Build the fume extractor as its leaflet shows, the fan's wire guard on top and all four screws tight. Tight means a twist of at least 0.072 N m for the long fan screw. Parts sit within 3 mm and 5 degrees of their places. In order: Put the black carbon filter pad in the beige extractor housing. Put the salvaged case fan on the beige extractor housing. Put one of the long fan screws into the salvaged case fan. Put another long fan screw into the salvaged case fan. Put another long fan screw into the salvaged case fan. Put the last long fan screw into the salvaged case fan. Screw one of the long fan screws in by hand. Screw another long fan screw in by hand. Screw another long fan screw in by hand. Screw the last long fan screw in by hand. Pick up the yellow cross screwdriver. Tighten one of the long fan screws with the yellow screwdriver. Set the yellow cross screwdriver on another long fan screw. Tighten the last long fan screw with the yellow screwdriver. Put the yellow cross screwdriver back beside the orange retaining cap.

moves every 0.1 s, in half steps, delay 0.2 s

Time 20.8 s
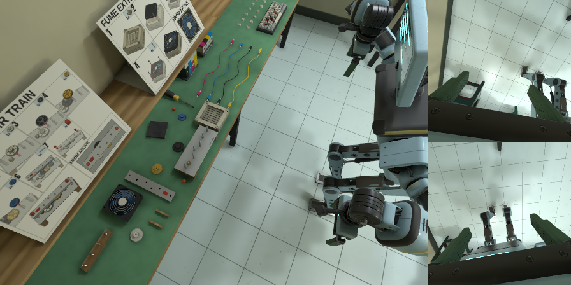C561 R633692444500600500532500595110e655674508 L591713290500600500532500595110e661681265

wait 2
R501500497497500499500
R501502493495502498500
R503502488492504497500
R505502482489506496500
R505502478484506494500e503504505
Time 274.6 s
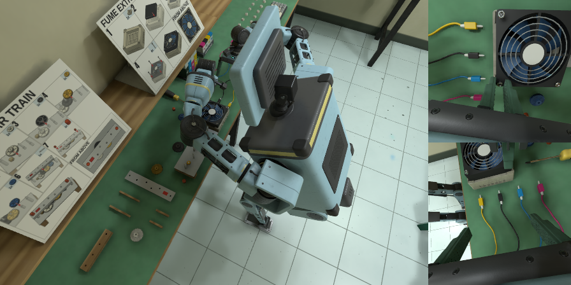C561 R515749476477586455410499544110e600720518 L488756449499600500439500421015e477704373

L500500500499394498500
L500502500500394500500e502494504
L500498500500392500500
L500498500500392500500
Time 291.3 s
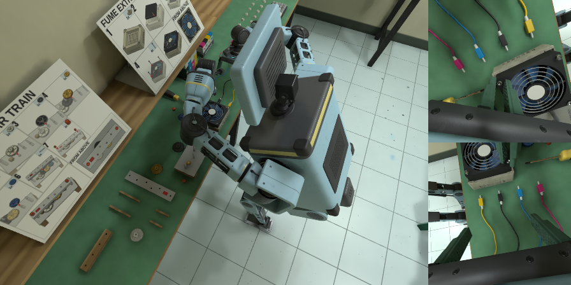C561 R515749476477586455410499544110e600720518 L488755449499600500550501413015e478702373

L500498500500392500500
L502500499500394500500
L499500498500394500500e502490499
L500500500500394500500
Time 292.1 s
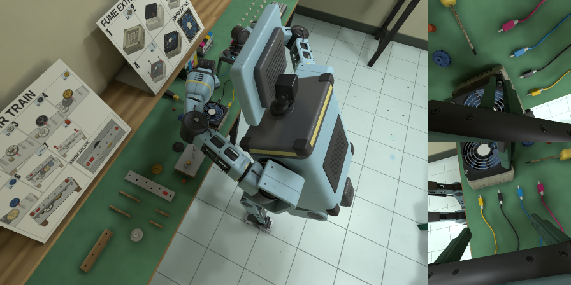C561 R515749476477586455410499544110e600720518 L488756449499600500586501550015e478698373

L500500500499394498500
L500500500499394498500
L500502500500394500500e504488500
L500500500500394500500
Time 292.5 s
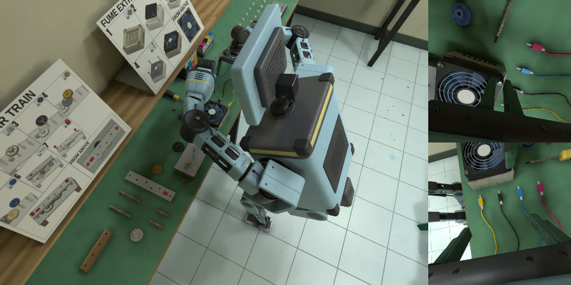C561 R515749476477586455410499544110e600720518 L488755449500600500535500594015e479696373

L500500500500392500500e506482499
L500500500502392499500
L500498500502406499500
L500500500500428500500e504490500
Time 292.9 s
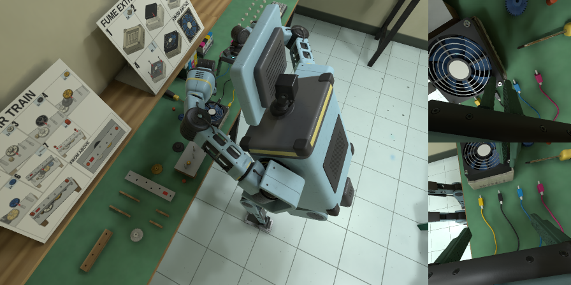C561 R515749476477586455410499544110e600720518 L488756449500600500458500591015e480694373

L498500501500454500500
L500500500500478500500
hold
hold
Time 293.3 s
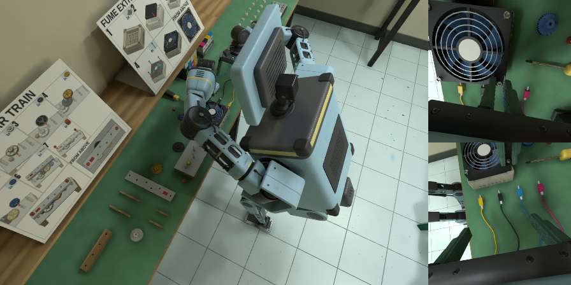C561 R515749476477586455410499544110e600720518 L488756449500600500417500555015e481691373

hold
L500502500
L500504500
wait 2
L500500500500500500497
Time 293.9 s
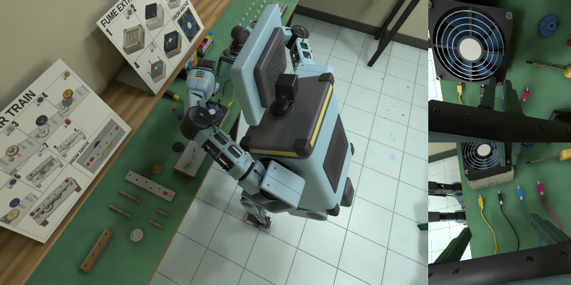C561 R515749476477586455410499544110e600720518 L488756449500600500415500553015e480691373

hold
L500500500500500500497
hold
L500500500500500500497
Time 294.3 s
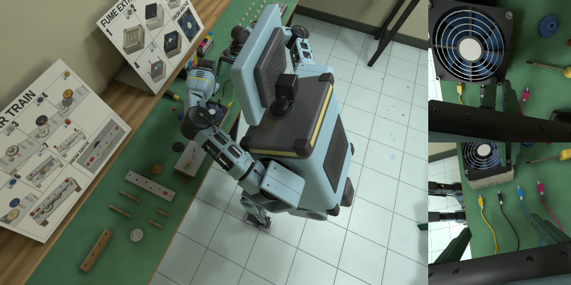C561 R515749476477586455410499544110e600720518 L488756449500600501415500553009e480692373

hold
L500500500500504500500
L500500500500522500500
L500500500500546500500
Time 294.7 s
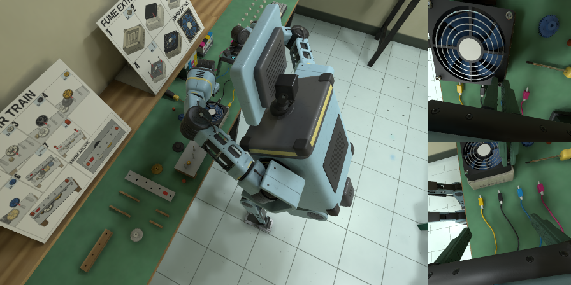C561 R515749476477586455410499544110e600720518 L488756449500600500415500553008e480692373

L500500500500574500500e499504503
L500502500500594500500
L500502500500604500500
L500500500500606500500
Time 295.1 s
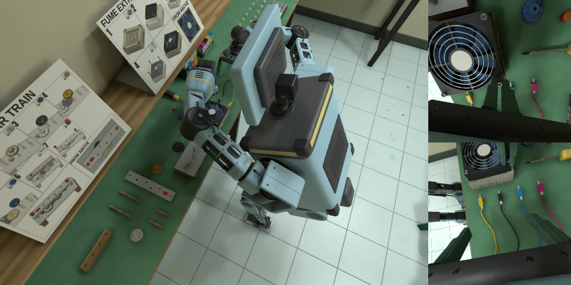C561 R515749476477586455410499544110e600720518 L488756449500600500444500583008e480693373

L500500500500606500500e497512504
L500500500500606500500
L500500500500606500500
L500500500500608500500e496510497
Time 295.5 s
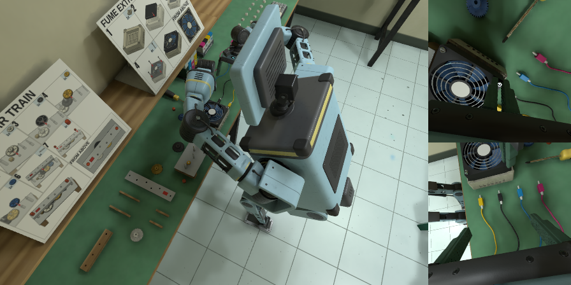C561 R515749476477586455410499544110e600720518 L488756449500600500518500598008e479696373

L500500500501608502500
L500500500501606502500
L500502500498606501500e499508498
L500502500498606501500
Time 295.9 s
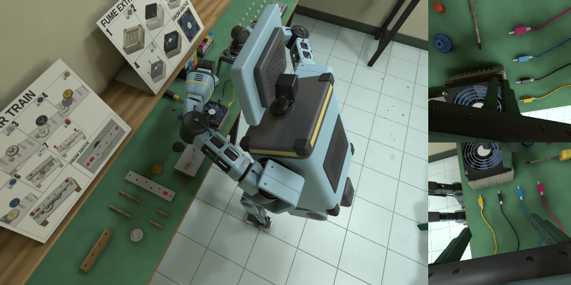C561 R515749476477586455410499544110e600720518 L488756449500600501583500556008e478698372

L500502500498606501500
L500500500500606500500e496508502
L502500499500606500500
L502500499500608500500
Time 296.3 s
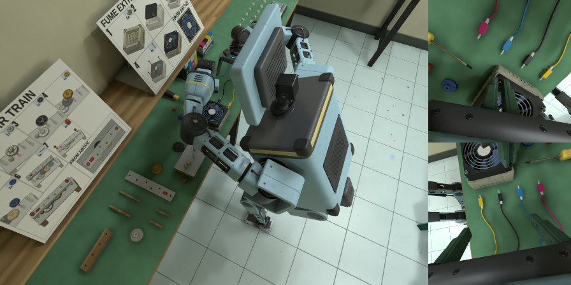C561 R515749476477586455410499544110e600720518 L488756449500600500598500481008e478701373

L500500500500608500500e499506503
L500500500500606500500
L500500500501606502500
L500500500500606500500e500502500
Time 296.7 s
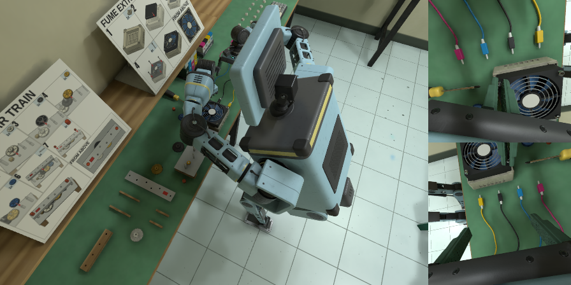C561 R514749476477586455410499544110e600720518 L488756449500600500563500423008e477702373

L500500500500606500500
L500502500501606502500
L500500500501606502500
L500502500498606501500e502504504
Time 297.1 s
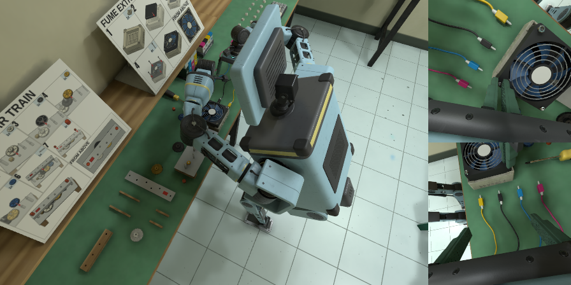C561 R515749476477586455410499544110e600720518 L488756449500600501481501402008e477703373

L500502500498608501500
L500500500500604500500
L501500502500584500500e500504500
L501500502500560500500
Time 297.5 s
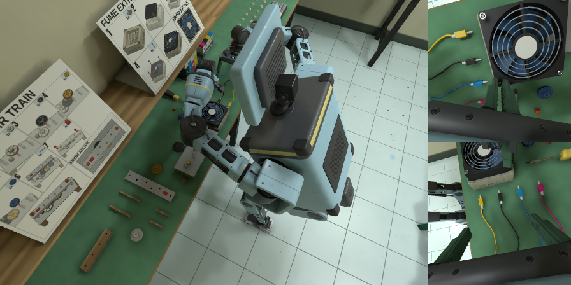C561 R515749476477586455410499544110e600720518 L488756449499600500417500445008e477705373

L501500502500534500500
hold
hold
hold
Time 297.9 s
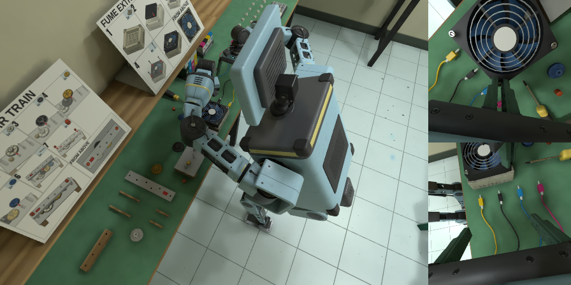C561 R515749476477586455410499544110e600720518 L488756449500600500402500479008e477706373

L501500502502500499507
hold
hold
hold
L499500498500488500500
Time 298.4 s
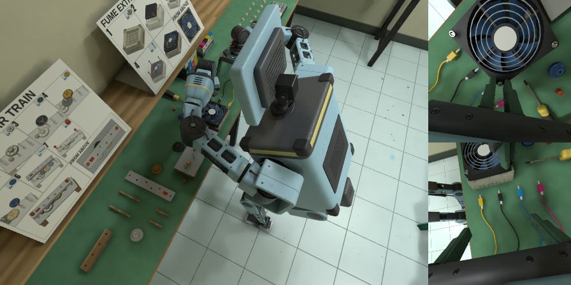C561 R515749476477586455410499544110e600720518 L488756449500600501402500480015e477706373

L499502498500466500500e500492500
L500502500500440500500
L500500500500414500500
L501500502500400500500
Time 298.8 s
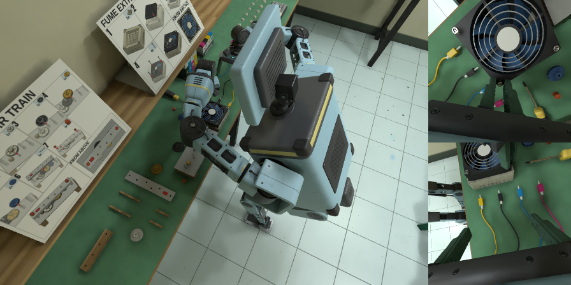C561 R515749476477586455410499544110e600720518 L488756449500600501404500473015e477705373

L500500500499394498500e502490499
L502500499499394498500
L500500500500394500500
L500502500500394500500
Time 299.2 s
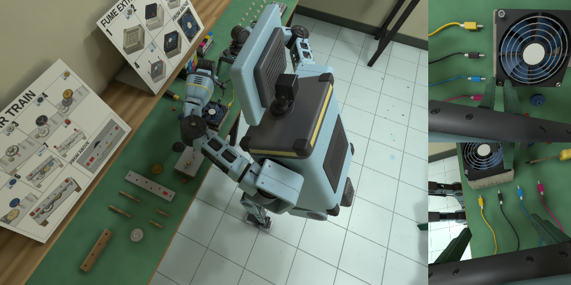C561 R515749476477586455410499544110e600720518 L488756449500600500447500415015e477704373

L500502500500392500500e500494500
L500502500500394500500
L500502500500394500500e501490497
L501502502502394499500
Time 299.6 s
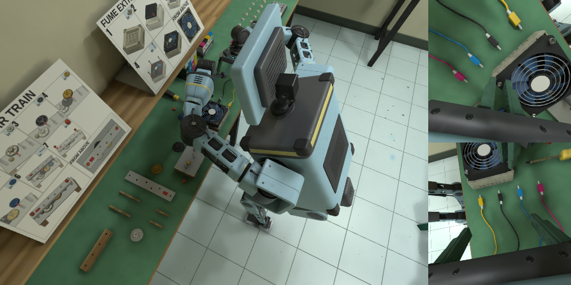C561 R515749476477586455410499544110e600720518 L488756449500600500513500401015e477703373

L501500502502392499500
L500500500500394500500e501490502
L500500500500394500500
L500500500500394500500e503490501
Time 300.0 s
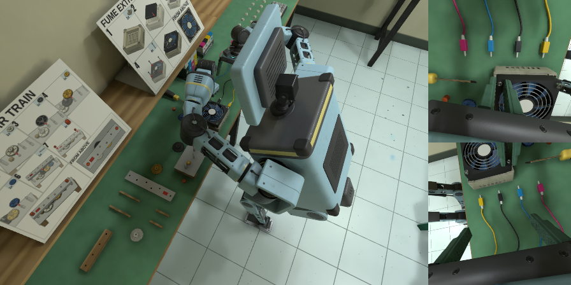C561 R515749476477586455410499544110e600720518 L488756449500600501585500448015e477702373

L500500500502394499500
L500500500502394499500e502488499
L500502500499392498500
L500500500499392498500
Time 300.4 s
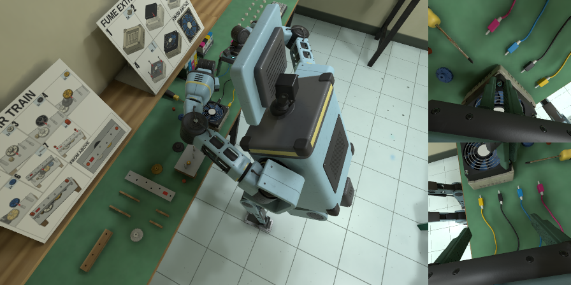C561 R515749476477586455410499544110e600720518 L488756449499600500599501513015e478700373

L500500500500394500500e504484498
L500502500500394500500
L500502500500394500500
L500502500502394499500e502488499
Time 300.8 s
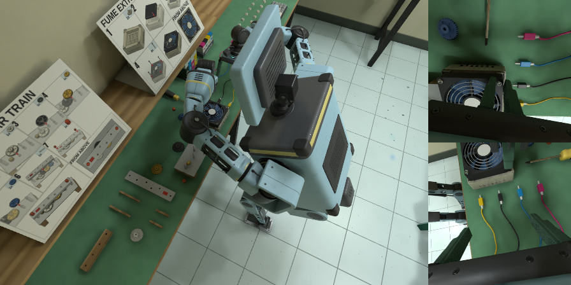C561 R515749476477586455410499544110e600720518 L488756449500600500560500580015e479697373

L501502502502394499500
L500500500500392500500
L500502500500394500500e507482501
L500500500500406500500
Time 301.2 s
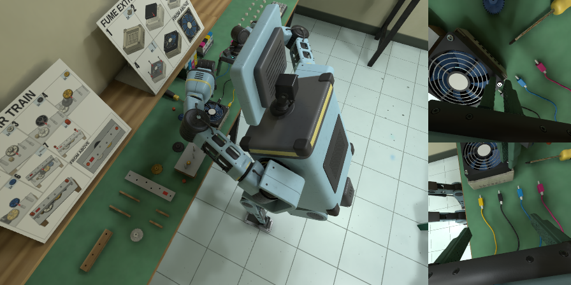C561 R515749476477586455410499544110e600720518 L488756449500600501486499599015e479695373

L503500501500426500500
L501500502500452500500
hold
hold
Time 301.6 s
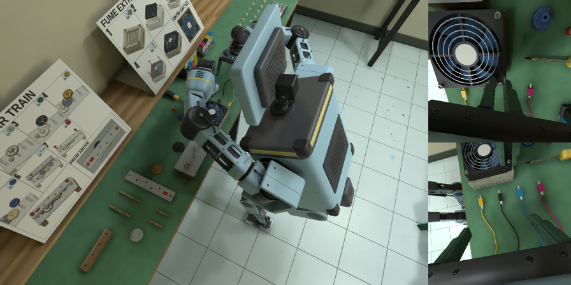C561 R515749476477586455410499544110e600720518 L488756449500600500421500561015e480692373

L500500500500500500500
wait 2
L500500500500500500497
hold
L500500500500500500497
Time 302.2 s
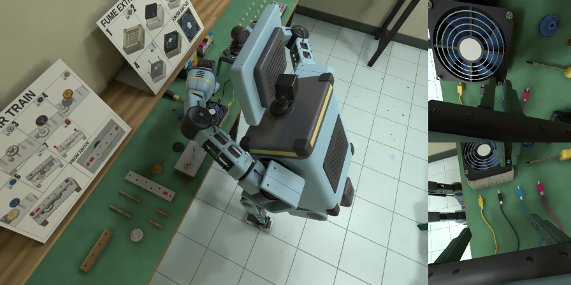C561 R515749476477586455410499544110e600720518 L488756449500600500415500553015e481692373

hold
L500500500500500500497
hold
L500500500500512500500
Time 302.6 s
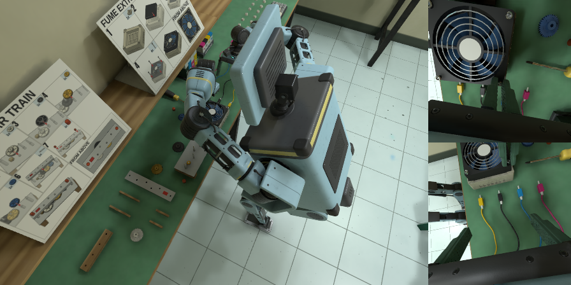C561 R515749476477586455410499544110e600720518 L488756449500600500415500553009e481692373

L500500500500532500500
L500500500500560500500
L500500500500586500500e496508495
L500500500500600500500
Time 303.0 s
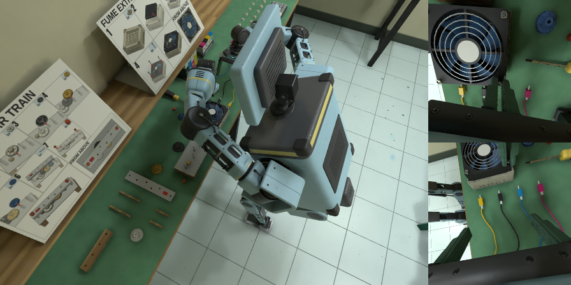C561 R515749476477586455410499544110e600720518 L488756449500600500421500562008e480692373

L500500500500606500500
L500500500500606500500e495514498
L500500500500606500500
L500502500500606500500e497508499
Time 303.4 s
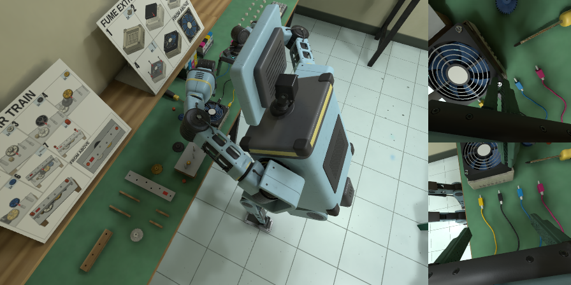C561 R515749476477586455410499544110e600720518 L488756449500600500479500598008e479695373

L500502500500606500500
L500502500500606500500
L500500500500608500500e497508499
L500500500500606500500
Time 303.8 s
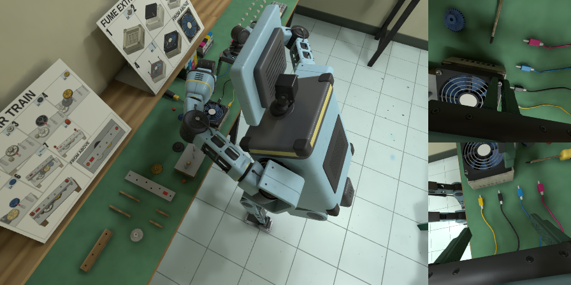C561 R515749476477586455410499544110e600720518 L488756449500600500554500584008e478697373

L500500500500606500500
L500500500500606500500
L500500500501606502500e497506499
L500500500501606502500
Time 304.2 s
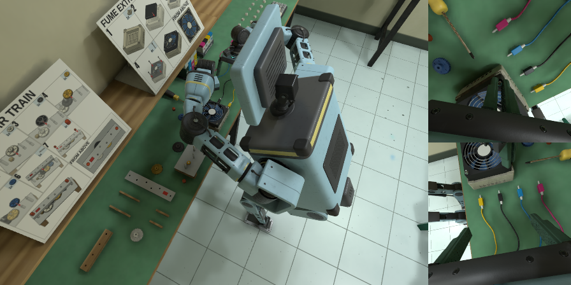C561 R515749476477586455410499544110e600720518 L488756449500600500598500520008e478700373

L500500500498608501500
L500500500498608501500e500508500
L500500500500606500500
L500500500500606500500e499502498
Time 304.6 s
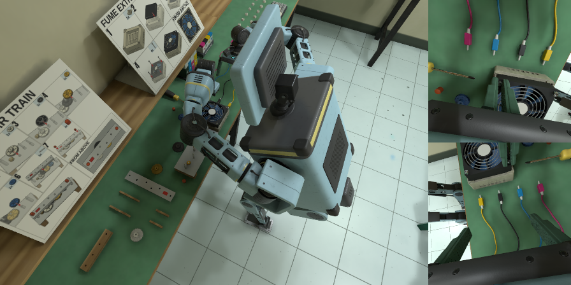C561 R515749476477586455410499544110e600720518 L488756449500600501589500453008e477702373

L500500500500606500500
L500500500501606502500
L500500500500606500500e499504498
L500500500500608500500
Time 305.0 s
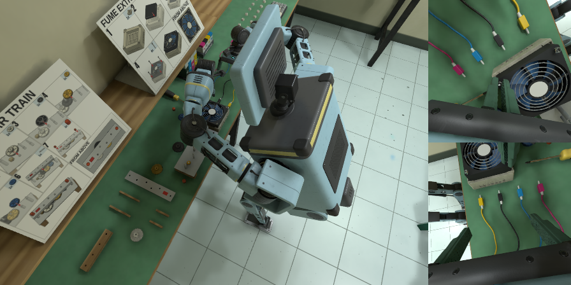C561 R515749476477586455410499544110e600720518 L488756449500600500529500404008e477703373

L500500500500606500500
L502500499500606500500e499502498
L502500499501606502500
L502500499501596502500
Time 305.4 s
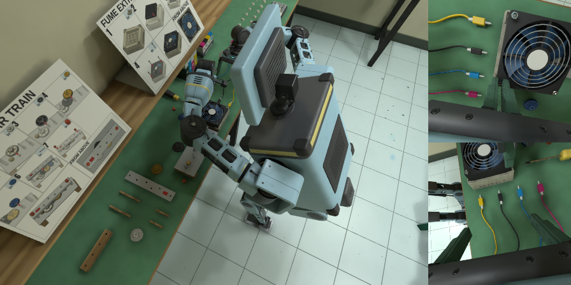C561 R515749476477586455410499544110e600720518 L488756449500600500445500417008e477705373

L500500500500574500500
L500500500500546500500
L500500500500520500500
hold
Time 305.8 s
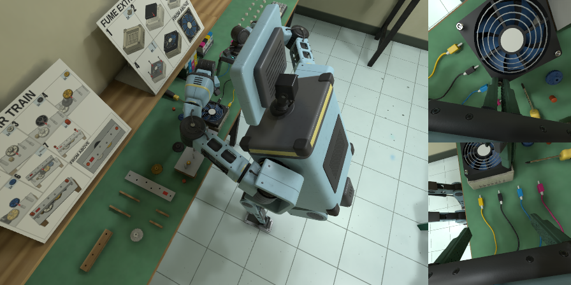C561 R515749476477586455410499544110e600720518 L488756449500600501405500470008e477706373

hold
L500500500500500500507
hold
hold
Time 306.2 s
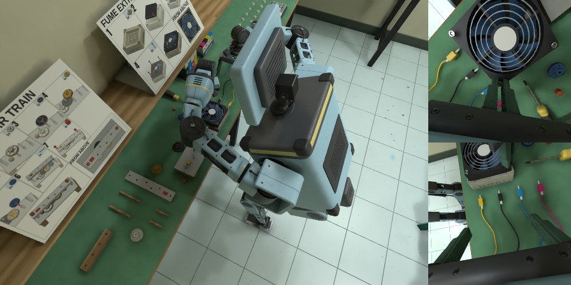C561 R515749476477586455410499544110e600720518 L488756449500600501402500479008e477706373

hold
L500500500500496500500
L500500500500478500500e501494502
L500500500500456500500
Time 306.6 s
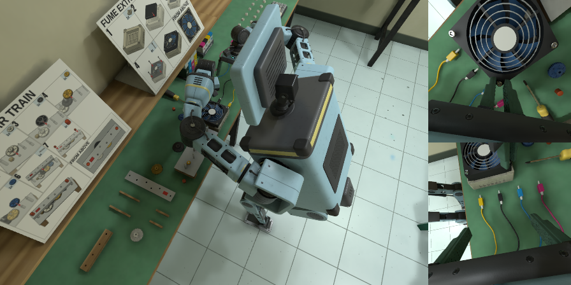C561 R515749476477586455410499544110e600720518 L488756449500600501402500479015e477706373

L500500500500428500500
L500500500500406500500e501494497
L499502498499396498500
L500502500499394498500e501492497
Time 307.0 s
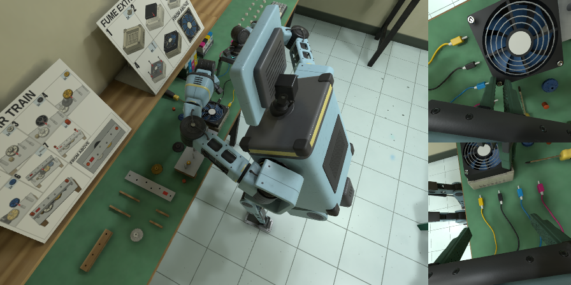C561 R515749476477586455410499544110e600720518 L488756449500600501414500450015e477706373

L500502500500392500500
L503500501500392500500
L503500501500394500500e501494497
L500500500500394500500
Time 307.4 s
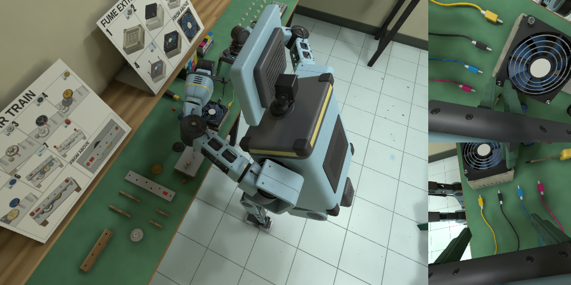C561 R515749476477586455410499544110e600720518 L488756449500600500484500401015e477704373

L500502500500394500500e501490497
L500502500502394499500
L500502500502394499500
L501502502500392500500e503490501
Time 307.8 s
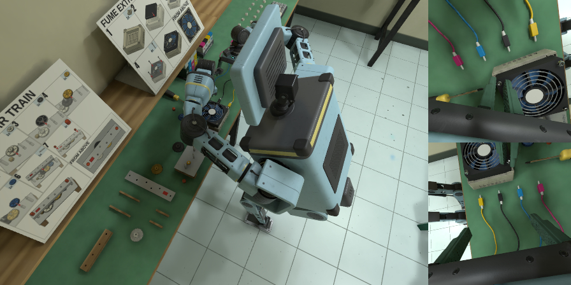C561 R515749476477586455410499544110e600720518 L488756449500600500550500413015e477703373

L501502502500394500500
L501500502500394500500
Re500502500 L500502500501394497500e502492499
L500502500502392499500
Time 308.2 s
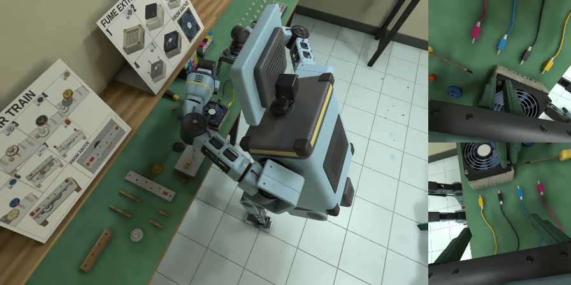C561 R515749476477586455410499544110e600720518 L488756449499600500597501474015e478701373

L500500500500392500500
L500502500500394500500e504490503
L498502501500394500500
L498502501502394499500
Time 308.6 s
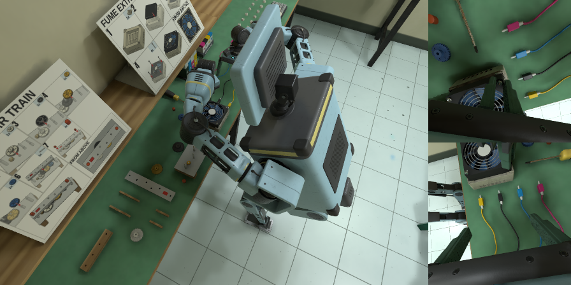C561 R515749476477586455410499544110e600720518 L488756449500600500581500559015e478699373

L499500503502392499500e504488503
L499500503500392500500
L502500499500394500500e505484502
L502500499502394499500
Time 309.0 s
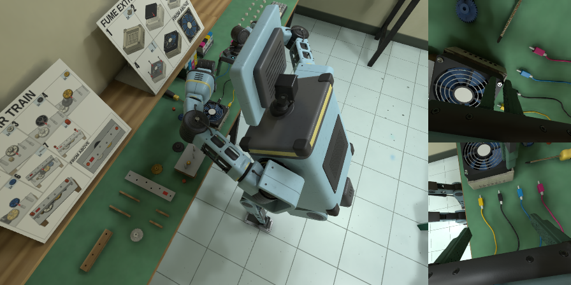C561 R514749476477586455410499544110e600720518 L488756449500600500515500599015e479697373

L500500500502394499500
L498502501500398500500e506488504
L500502500500416500500
L500502500500438500500
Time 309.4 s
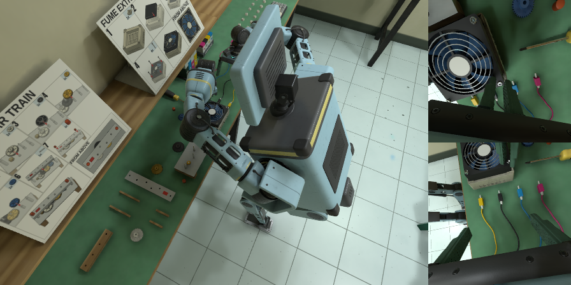C561 R515749476477586455410499544110e600720518 L488756449500600501449499586015e479695373

L500502500500466500500
hold
hold
L501502502500500500497
